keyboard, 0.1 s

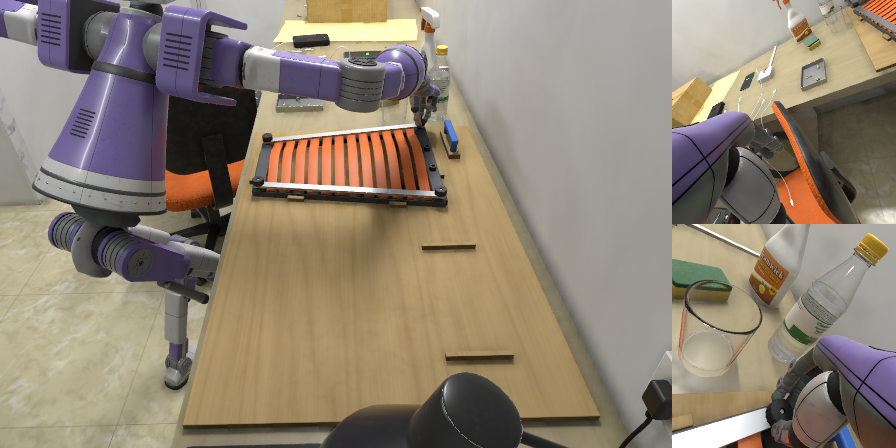R 217 655 1329, 0 100 0, 58 0 81, 16, tips 11 32 123, 24 62 125, 7 64 125, -10 44 56. L -644 495 1515, -1 100 0, -90 -1 -44, 96, tips 15 12 123, 21 -106 124, 4 -106 125, -13 -107 122. Base. Camera 1479, -2 61 79, 100 3 0

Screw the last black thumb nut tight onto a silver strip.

R> x15
